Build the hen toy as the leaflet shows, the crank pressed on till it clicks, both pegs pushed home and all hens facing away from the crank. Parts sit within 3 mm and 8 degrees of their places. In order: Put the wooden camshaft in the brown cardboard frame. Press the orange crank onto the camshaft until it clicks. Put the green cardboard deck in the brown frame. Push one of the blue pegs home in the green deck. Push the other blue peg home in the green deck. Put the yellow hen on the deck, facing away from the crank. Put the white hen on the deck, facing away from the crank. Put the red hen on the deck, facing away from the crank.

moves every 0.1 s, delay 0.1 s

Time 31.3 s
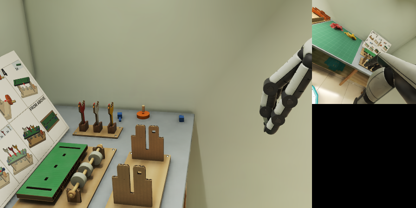C524 R568560365499600500404499530136t521485675i530648677m506649678r482650673l460647646e596477259

hold
B501498500
B503491500
B507482500
B510473500
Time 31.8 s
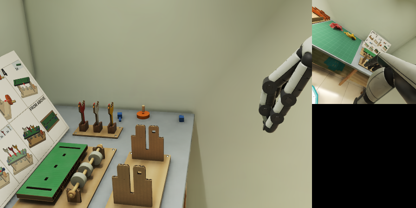C524 R568560367499600501404499530136t521485675i530648677m506649678r482650673l460647646e596477260

B513465500
B516458501
B518452501
B520446500
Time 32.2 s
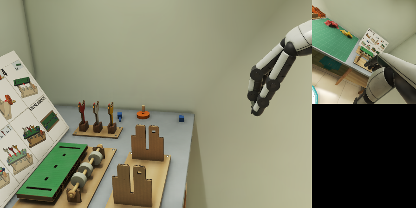C524 R566560384499600500404499529136t521484675i530648677m506649678r482650673l460647646e595477276

R500500501 B522441500
B524438501
B524437501
B524436500
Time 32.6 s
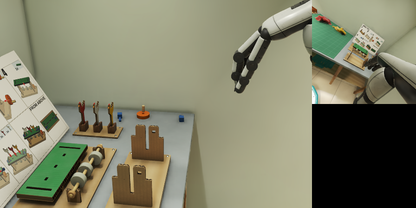C524 R564560412499600500404499529136t521484675i530648677m506649678r482650673l460647646e593477303

B524435500
B523438501
B522440501
B521445500
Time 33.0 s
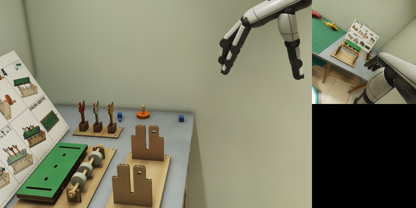C524 R562560441499600500404499529136t521484675i530648677m506649678r482650673l460647646e591477332

B519450500
B516457500
B513464500
B511472500
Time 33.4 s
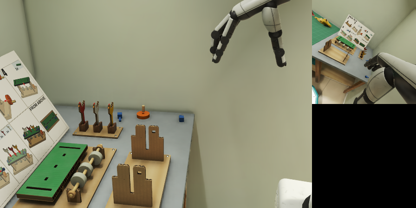C524 R561560464499600500404499529136t521484675i530648677m506649678r482650673l460647646e590477356

B508479501
B505488501
hold
hold
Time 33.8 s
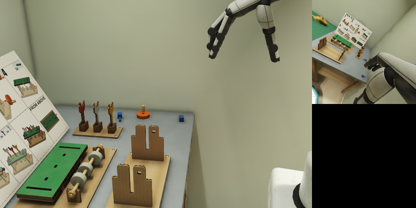C524 R560560472499600500404499529136t521484675i530648677m506649678r482650673l460647646e589477366

hold
hold
hold
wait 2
R500499500e500505499
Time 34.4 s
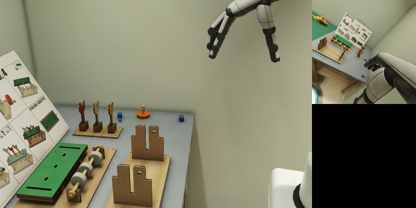C524 R560560472499600500404499529136t521484675i530648677m506649678r482650673l460647646e589477366

Re500509498
Re500510498
Re500510498
Re500512498
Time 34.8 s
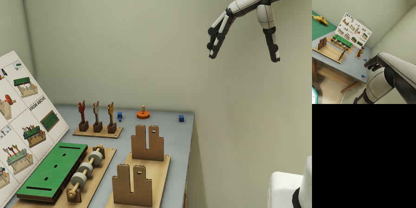C524 R560560472499600500404499529136t521484675i530648677m506649678r482650673l460647646e589480365

Re500514498
R499499499e500516498
Re500518499
Re500518499
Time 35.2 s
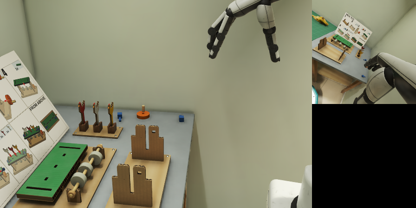C524 R560560472499600500404499529136t521484675i530648677m506649678r482650673l460647646e589486365

R500499500e500519500
Re500520500
Re500521501
Re500521501
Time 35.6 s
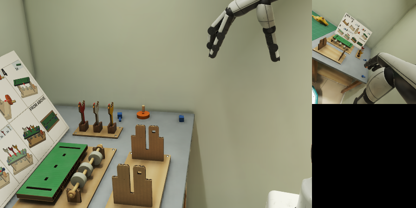C524 R560560471499600500404499529136t521484675i530648677m506649678r482650673l460647646e589494364

R500500500e500521502
Re500520502
Re500520503
Re500520503
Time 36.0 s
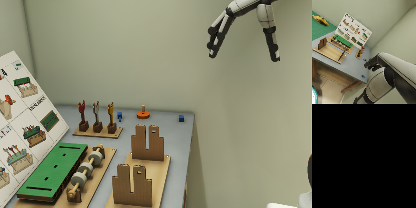C524 R560560471499600500404499529136t521484675i530648677m506649678r482650673l460647646e589503364

Re500520503
Re500520504
Re500520504
Re500520505
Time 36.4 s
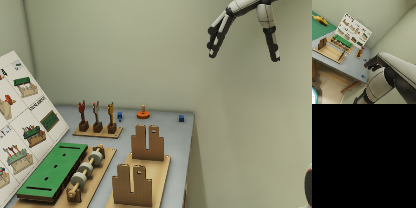C524 R560560471499600500404499529136t521484675i530648677m506649678r482650673l460647646e589512365

Re500521505
Re500520506
Re500520506
Re500519506
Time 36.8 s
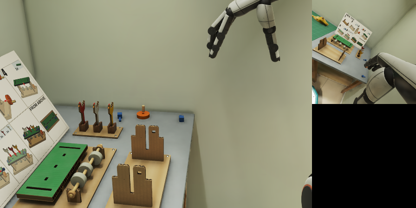C524 R560560472499600500404499529136t521484675i530648677m506649678r482650673l460647646e589521367

R500501500e500516505
Re500512504
Re500510504
Re500509503
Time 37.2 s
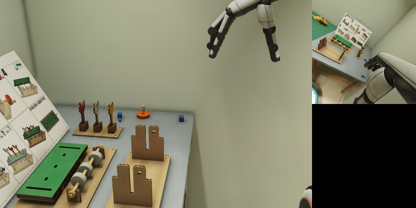C524 R560560472499600500404499529136t521484675i530648677m506649678r482650673l460647646e589528369

hold
Re500505502
hold
hold
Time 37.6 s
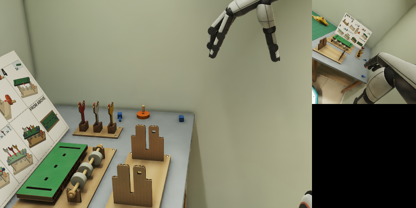C524 R560560472499600500404499529136t521484675i530648677m506649678r482650673l460647646e589531370

hold
hold
hold
Ri498500500m500482499r500493501l500499500
Ri495500500m500444486r500461498l502479508
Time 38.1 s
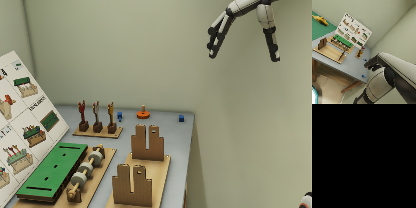C524 R560560472499600500404499529136t521484675i530648677m506649678r482650673l460647646e589531371

Ri493500499m502420452r502416467l507436502
Ri494500499m503436432r503418431l510412468
Rm503470445r502454431l507433435
Rr501490455l503474440
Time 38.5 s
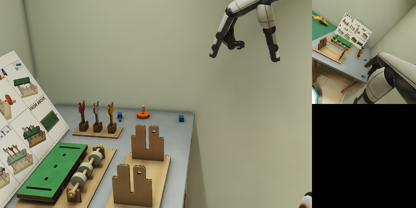C524 R560560472499600500404499529102t521484675i523648676m507568633r484567640l467581647e589531371

Rm500499493r501500485l500500468
Rr501499494l501501494
Rm500500499r501500497l501500497
hold
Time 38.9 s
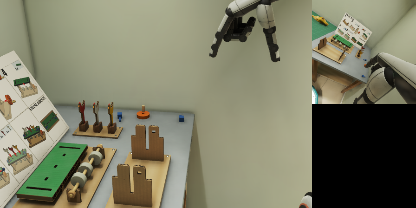C524 R560560472499600500404499529100t521484675i522648676m508562606r486557596l469555587e589531371

hold
hold
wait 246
B494496500
B482488500
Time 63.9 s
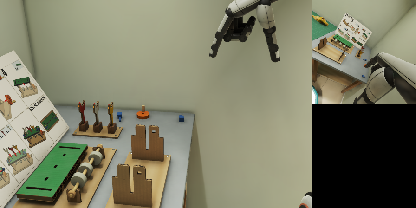C524 R560560472499600500404499529100t521484675i522648676m509562606r486557594l470555585e589531371

B471480500
B467477500
B473481499
B485490499
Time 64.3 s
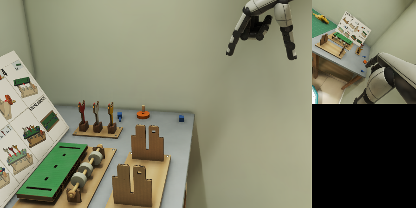C524 R574560476499600500404499529100t521484675i522648676m509562606r486557594l470555585e601531375

hold
R496500498
hold
hold
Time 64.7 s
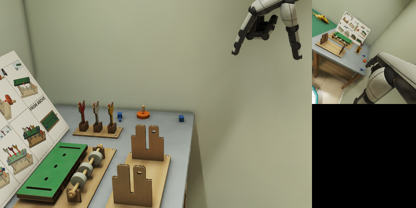C524 R576560477499600500404499529100t521484675i522648676m509562606r486557594l470555585e605531376

hold
hold
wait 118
R495500497t500502501i500491502
R489501495500500501500t500507501i500485502
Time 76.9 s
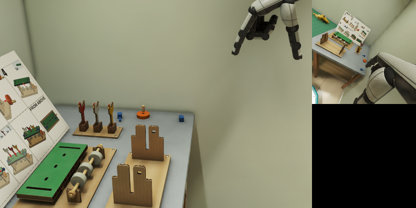C524 R576560477499600500404499529100t521484675i522648676m509562606r486557594l470555585e605531376

R483503493500499501500t500512502i500482502
R479504491500499502500t500514501i500486500
R473505488501499502500i500488500
R468506485501499503500i500488500
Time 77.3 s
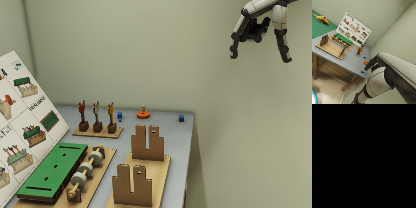C524 R570561474498600500404498528079t522496678i522629678m509562606r486557594l470555585e606532373

R465506484501499503500t500503498i500487500
R465506484501499503500t500508499i500488500
R466506484501499503500t500511500i500488500
R467506484501499504500t499512500i499488500
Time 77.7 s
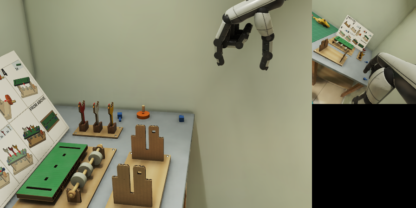C524 R555564468495600501404495527063t522504677i522613678m509562606r486557594l470555585e609532367

R466506484501498504500t500512500i500489500
R467505484501498504500t500511500i500495500
R467505484501499504500t500511500i500496500
R467505484501499504500t500511500
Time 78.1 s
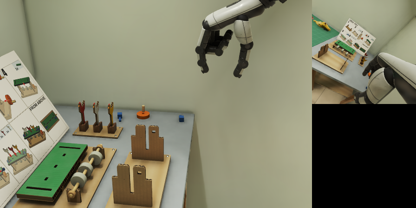C524 R540567461492600501403492524042t521519677i522601678m509562606r486557594l470555585e612533364

R468505484501499504500t500511500
R468505485501499504500t500502499i500495499
R467506484501499504500t501509498i501488497m500500496r500500497l500501497
R467506485501499504500t500503500i499500500m500499500r499500500l500501500
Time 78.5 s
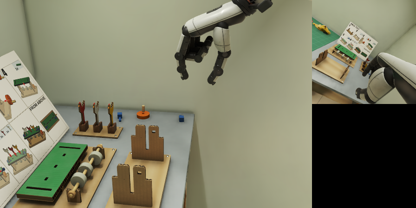C524 R526569454488599502403488523029t521530676i522599678m509562606r486557594l470555585e616534364

R467507484501498504500t500505500i500498500m500500499r499500500l500500499
R467508484501498504500t501510499i501493499m500500497r500501497l501500497
R467507484501499504500t500499500i500502500m500501501r500500501l501500500
R467506483500499504500t499498501i499506501
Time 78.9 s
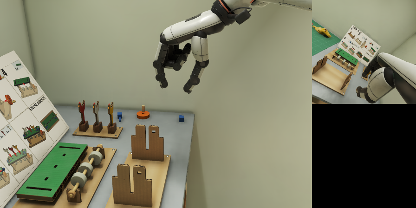C524 R511573447484599503403484520020t522536676i522593677m509562603r486557592l469556583e619533367

R468506484500499504500r500500503
R467507484501499504500r500500501l500500501
R467506483501499504500
R468506484501499504500
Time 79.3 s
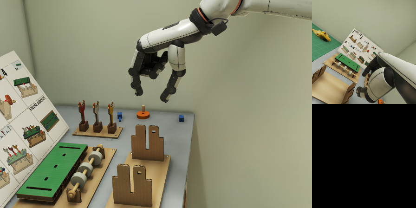C524 R496576440481598503404480518025t521534677i522598678m509562605r486557594l470556584e619533371

R467508485500498505500
R468511487500498505500
R469515488501499505500
R471518488501499505500
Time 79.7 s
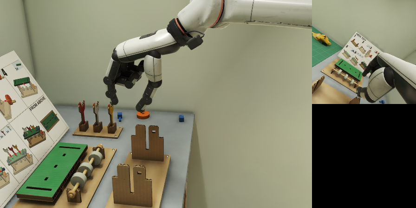C524 R482579433476597504404476516025t521534677i522599678m509562605r486557594l469556584e616532376

R473523489501499505500
R476528492500500505500
R481531494500500505500
R484533494500500505500
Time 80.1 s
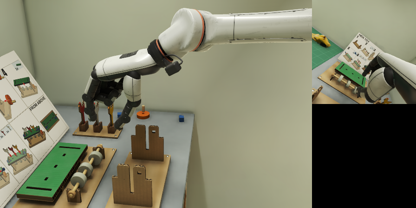C524 R469589429471596504406471515025t521534677i522599678m509562605r486557594l470556584e611531380

R486534495501500505500
R487535496501500504500
R489531498500501504500
R492525499500501504500
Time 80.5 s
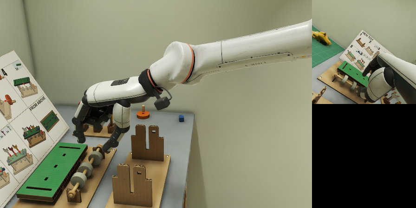C524 R462604426466594505407465514025t521534677i522599678m509562605r486557594l470556584e607531382

R495518499
R496513499501500502500
R498507500
hold
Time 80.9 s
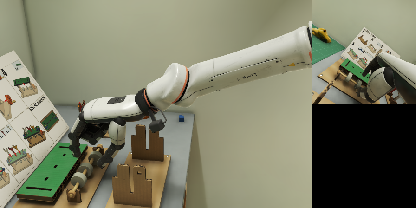C524 R459612426462592506409462514025t521534677i522599678m509562605r486557594l470556584e603531384

hold
hold
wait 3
R501498500
hold
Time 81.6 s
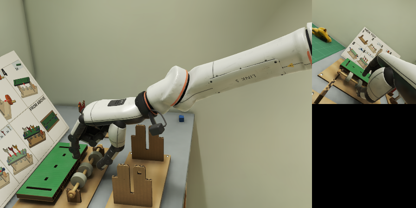C524 R459613426462592506409461514025t521534677i522599678m509562605r486557594l470556584e603531384

hold
hold
R500501501t500501500
R500502501t500505499i500496499m500500499r500500499l501500499
R499503501t500502500i499498500m500499500r500500501l501500500
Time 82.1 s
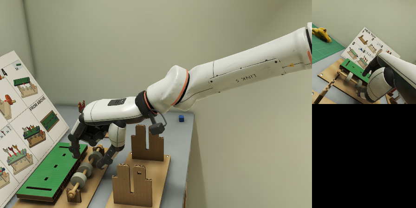C524 R459613426462592506409461514025t521534677i522599678m509562605r486557594l470556584e603531384

R499505501t500504499i500497499m500500499r500500499
R499507502t501506499i501495499m500500496r500500496l500501497
R499508502499500500500t500499500i500501500m500500501r500500501l500500501
R498508502r500500501l500500501
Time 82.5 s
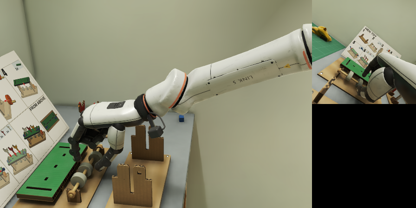C524 R458615427462592506409462514018t521539676i522595677m509562604r486557593l470556584e601531384

R498508502m500500503
R498507501
R498505501
R499503500
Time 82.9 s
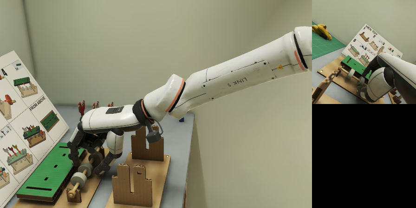C524 R457619427462592505409462515022t521536676i522597678m509562606r486557594l470556585e599531386

R500502500
R500501500
hold
hold
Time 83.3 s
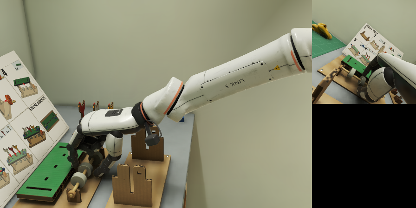C524 R456621427462592505409462515022t521536676i522597678m509562606r486557594l470556585e597532386

hold
Rt500505500i499496500
hold
Ri500496500
Rt500504500i500495500
